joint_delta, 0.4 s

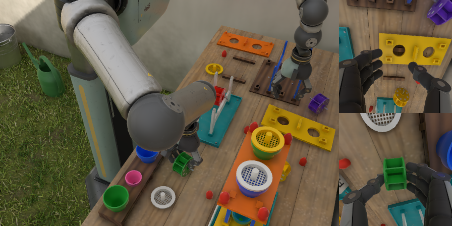R joints 83 38 -126 126 -58 -25 6, 309 -183 64, -4 0 -100, -97 24 4, 39, tips 0 -29 144, 23 28 146, 0 28 146, -23 28 146. L joints 97 27 -121 92 -62 5 -26, 544 173 144, 0 1 -100, 100 -1 0, 49, tips 0 34 145, 23 -33 147, 0 -33 147, -23 -33 147. Torso joints 770. Base. Camera 553 -768 943, -31 62 -72, 90 43 -1

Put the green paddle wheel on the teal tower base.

R500500500500500500500479t500523492i500488497m500488497r500488497 L500500500500500500500501t500500500i500500500m500500500r500500500 B500500500
